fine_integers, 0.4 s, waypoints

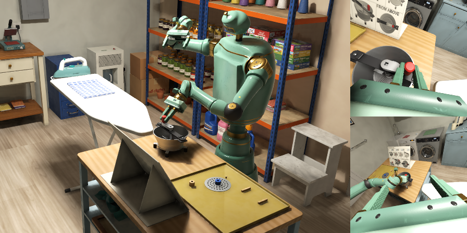R 411 -90 452, 58 67 -46, 73 -68 -7, 110. L 565 188 150, 72 28 -63, 37 -93 1, 23. Base. Camera 1264 1939 967, -37 -84 -39, -92 38 4
41084,-9022,45245,-21680,-8849,-12771,11000,56457,18799,14970,-26615,-5148,-12625,2263,0,0,0

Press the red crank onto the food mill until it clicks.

41138,-8991,45331,-21631,-8946,-12641,11000,56642,18723,14370,-26627,-5100,-12685,1306,-1,-43,-1
